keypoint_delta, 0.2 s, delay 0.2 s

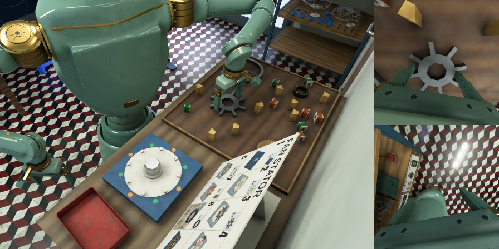R -468 827 445, 0 100 0, -100 0 2, 110. L 158 640 678, 0 100 0, -78 0 -63, 102. Base. Camera 1491, 1 75 66, 100 -1 0

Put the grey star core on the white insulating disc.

R500500500 L500507500501500500501500500 B500500500
